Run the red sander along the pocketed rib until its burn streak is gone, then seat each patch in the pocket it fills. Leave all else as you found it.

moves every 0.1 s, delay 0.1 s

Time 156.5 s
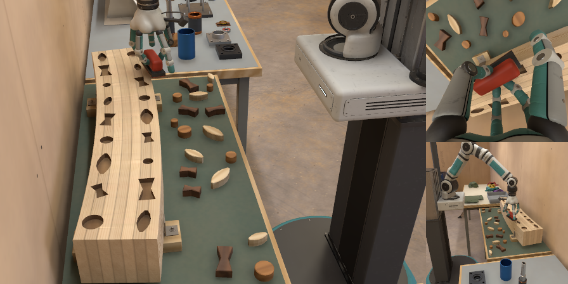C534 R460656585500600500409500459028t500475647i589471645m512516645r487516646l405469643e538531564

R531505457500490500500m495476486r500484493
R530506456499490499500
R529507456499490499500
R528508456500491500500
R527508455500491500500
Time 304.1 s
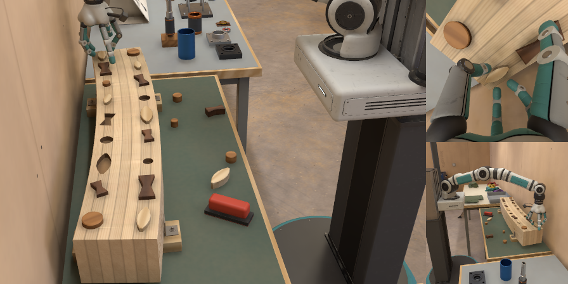C534 R415661619500600500402500480044t500469646i604466637m517524646r483524646l393465634e508573582

R518505490l496499496
R508510496
R502508499i503499497
Rl499500499
R501495500r500500501
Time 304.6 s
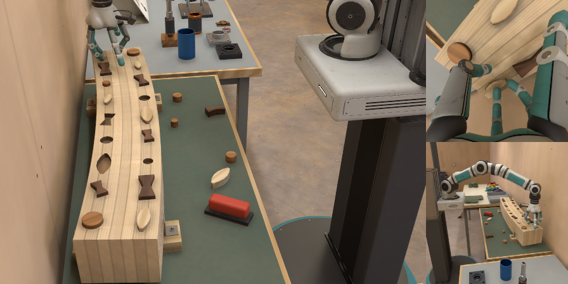C534 R420663616500600500402500480042t500471646i610464632m517524646r483523646l388464629e510567581

R503489500i503499497
R511485500
R523484500
R536487501
R547492501500501500500
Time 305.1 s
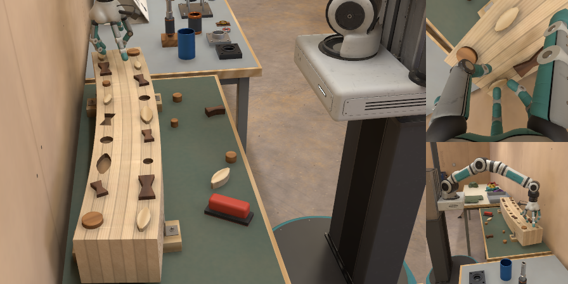C534 R427658616500600500402500480043t500471646i611464631m517524646r483524647l388464629e517556580

R552499501
R553506501500501499500
R551515500500501499500
R548521500
R544528500500501500500
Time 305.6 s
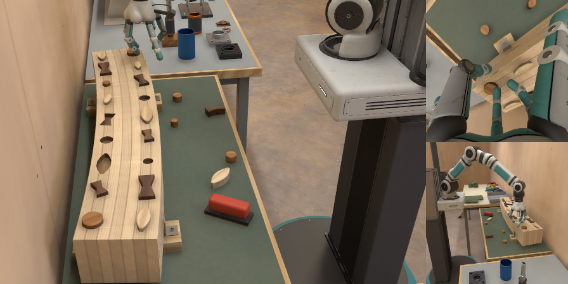C534 R453662617500600501402500482042t500471646i611464631m517524646r483523647l388464629e530541579

R539533501500502500500
R532540500
R524545500500501499500
R514546500
R506541499500501500500
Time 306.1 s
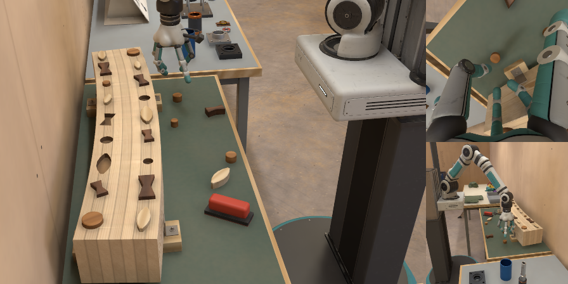C534 R470683617500600500401500484042t500471646i611464631m517524646r483523647l388464629e528545584

R502529499
R501518499
R500508500
hold
hold
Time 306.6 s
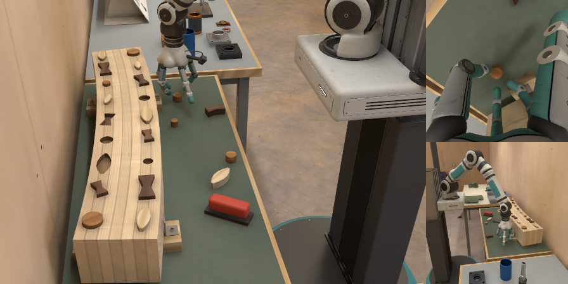C534 R471695617500600500401500485042t500471646i611464631m517524646r483523647l388464629e524551586

hold
R502500500
R503500500
R503501500
R503501500
hold
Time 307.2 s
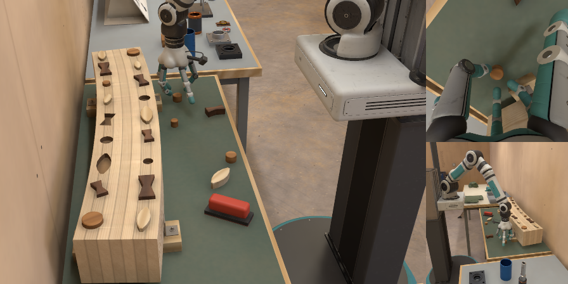C534 R471695617500600500401500485042t500471646i611464631m517524646r483523647l388464629e524551587

hold
hold
R501505499t500503501i502499498m499498501r502497500
R501512499t500504501m498497501r503496500
R501511500t500505500m497497500r503496500
R500506500t500506500m496495500r503495500
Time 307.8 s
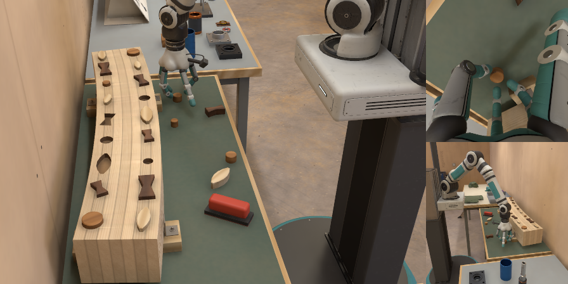C534 R472699617500600500401500485037t500474647i612464630m516522647r485521647l388464629e523553588

R501502500t500506500m496495500r503495500
Rt500506500r503495500
Rt500502499m497495499r501499499
Rt500505498m498496498r503496498
Rt500511494i498501502m494492495r506491495l501500502
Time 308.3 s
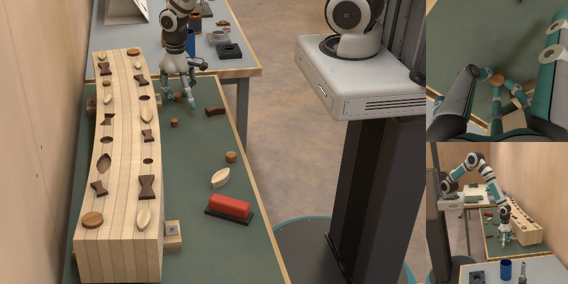C534 R472700617500600500401500485027t500479648i612463630m513517647r487517647l388464629e523554588

R500498499t500517491i495502505m492489493r509488493l504501503
R500492499t500514493i492503507m493491494r507490494l506502505
R501484497t500513493i492502506l506502505
R501473490500505500500i493502505l506502505
R500463482500510500500i494502505l506502505
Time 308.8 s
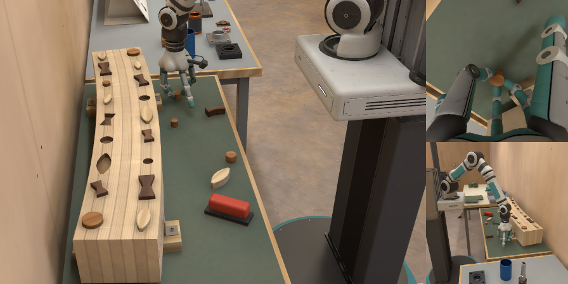C534 R472695616500600500401500485025t500480647i604466637m512517647r488517647l393465634e525549585

R498458472500513500500t500513493i494502504r507490494l506502504
R498459464500515500500t500515492i494502504m492490494r508488493l506502504
R497463459500516500500t500517491i496501502m491488493r509487492l507502504
R496466456500516500500t500517490i497501502m491488492r510486491l507502504
R493469455499517500500i497501502l507502504
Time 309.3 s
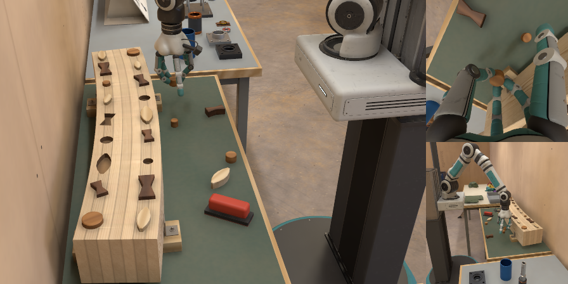C534 R470675599500600501401500512025t500481647i596469642m512517647r488517647l403468640e534535571

R490471455499517500500i497501502l505502503
R487474454499516499500i498501501l505502503
R483475453499516500500
R481478454499516500500
R480481455500516500500
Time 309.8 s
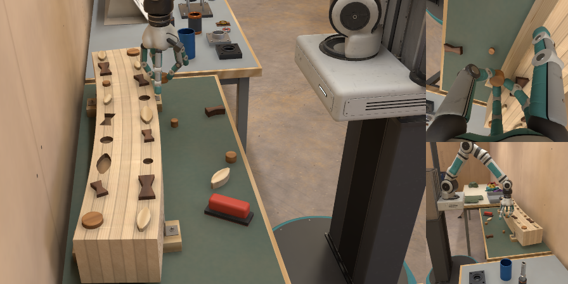C534 R463661574500600501409500542024t500481646i593470644m512517646r488517647l410471645e538530559

R480489457500514500500i499500500
R482497462499511500500
R488505475499507500500i498500501
R495509489i497501501
R499507498t500514492m492490493r508488492l501500500
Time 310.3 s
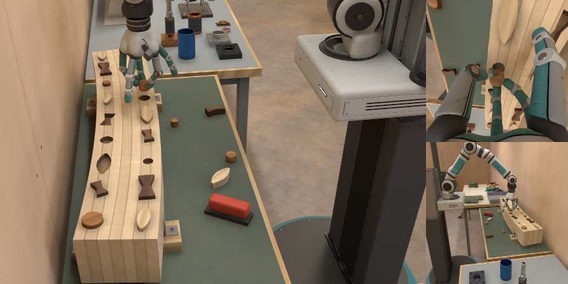C534 R454658555501600501419500559024t500481646i592470644m512517646r488517647l411471645e534533553

Rt500512494m494491495r507490494
R501500501
Rm494492495
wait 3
R501499502
hold
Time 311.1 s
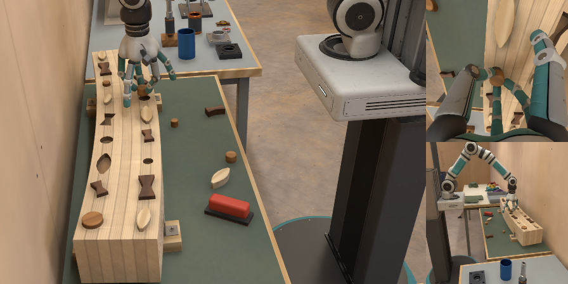C534 R454660555501600500419500559025t500480647i589471645m512517646r488517647l412471645e533534553

hold
hold
R502501500
R503503501
R503504501
R502504501
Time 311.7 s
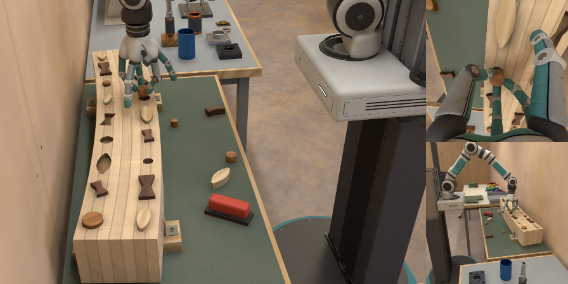C534 R454661555501600500419500559025t500480647i589471645m512517646r488517647l412471645e533534553

R502504501
R501504501
R501504501
R501504501
R501504501
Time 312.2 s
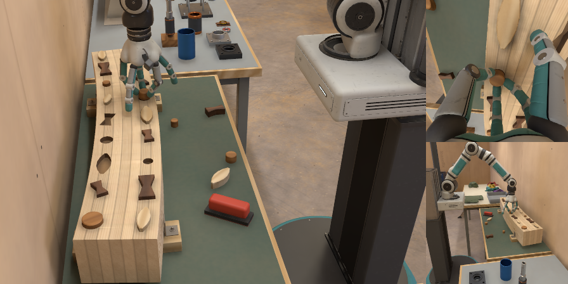C534 R455664555501600500419500559025t500480647i589471645m512517646r488517647l412471645e532535553

R501505500t500513493m493491494r507488493
R501506500t500514492m492489493r507487492
R501503500t500515492m491489493r508486492
Rt500516491
Rt500517491m491488493r509486492
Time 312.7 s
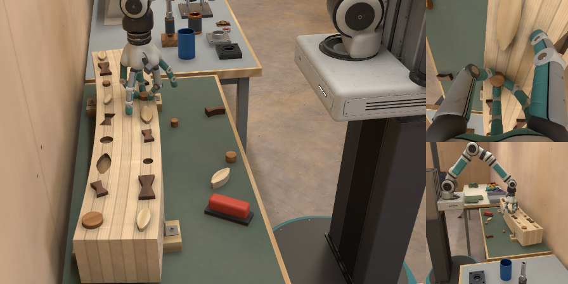C534 R454666555501600501419500559025t500481646i589471645m512517646r488517646l412471645e531535553

Rr509486491
Rt500516491r509486492
Rt500508496m496494497r504493496
Rt500499500m500500499r500499500
R501499501m500501500r500501500
Rt500499500m500501500r500501500
Rm500501500r499501500
Rt500498500i502500499m501501500r499501500l498499499
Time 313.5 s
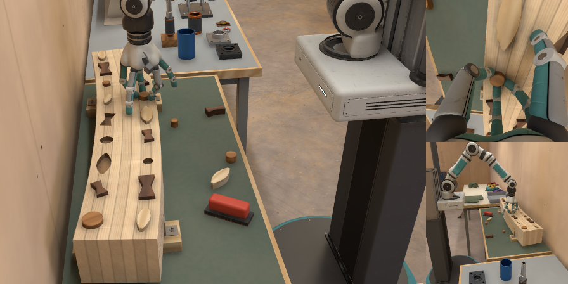C534 R454666555501600501419500559029t500479647i589471645m513519647r487518647l412471645e531535553

Rt500494500i504499498m503504500r497504500l496499498
Rt500491500i513496492m505506500r496506500l488496493
R501492500t500494500i516495490m504504500l487496492
R501482500i515495490r498503500l484495489
R509482500i511496492l489497493
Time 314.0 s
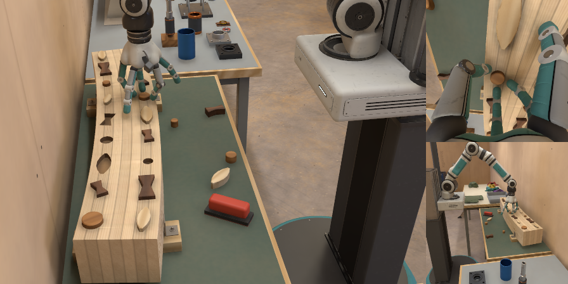C534 R454662555501600500419500559043t500471647i604466636m517524646r483524647l398467637e532534553

R520492500t500501500i508497494m500499500l493498495
R521503500r500499500l496498497
R511510501l496498496
R502510501i501500499
hold
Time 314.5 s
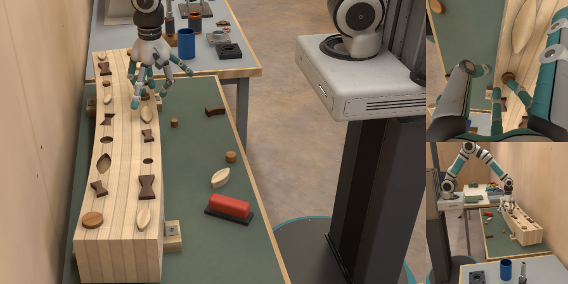C534 R461663555501600500419500559041t500472647i612463630m517523646r483523647l389464631e536531553

R502498500
R502492500m501502502l499500500
R504486503i502499498
R508482508500501500500m500501500
R518489517500504500500
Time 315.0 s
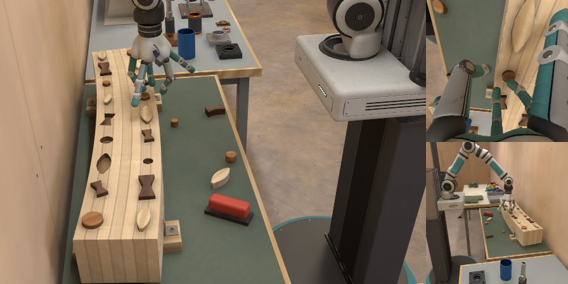C534 R462659556501600501420500559041t500472647i612464630m517523647r483523647l387463629e539529553

R527501527500508500500
R533512533500511500500
R536518534500513500500
R536521534500513500500
R535523535500513500500
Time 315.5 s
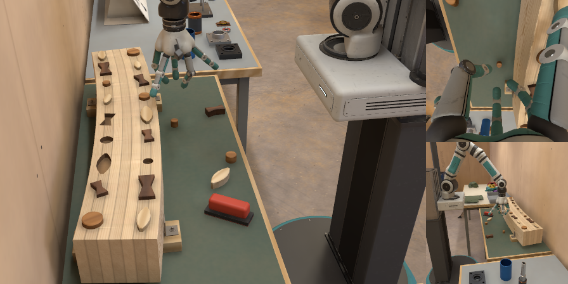C534 R479665573500600500433500574041t500472647i613463629m517523647r483523647l387463629e546526560

R533524535500513500500
R533525535501513500500
R532527534501513500500
R529530533501513500500
R524534527501512500500
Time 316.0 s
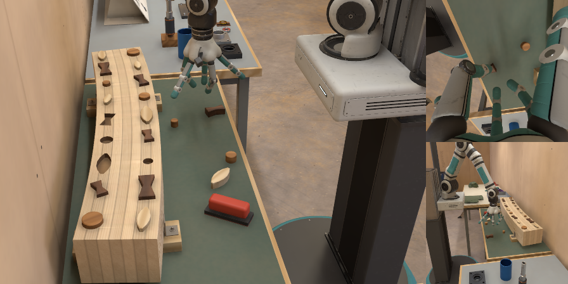C534 R496680591500600500453500588041t500472647i613463629m517523647r483523647l387463629e543529570

R518537520500511500500
R511533512500507500500
R506523506501503500500
R503512501
hold
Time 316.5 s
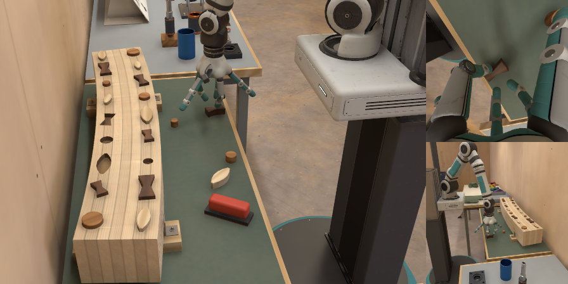C534 R501694597500600500463500593041t500472647i613463629m517523647r483523647l387463629e535537579

hold
hold
hold
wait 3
R501507500t500502500m499498500r502499500
R502513499t500505500m497496500r503496500
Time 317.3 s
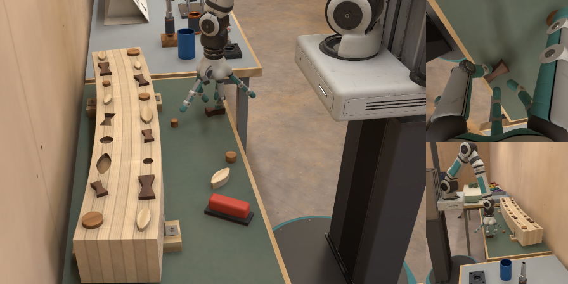C534 R501696597500600500463500593041t500472647i613463629m517523647r483523647l387463629e534538579

R502512500t500505500r503496500
R501507500t500505500m497496500r503496500
R501503500t500505500m497496500r503496500
Rt500505500m497496500r503496500
Rt500505500m497496500r503496500
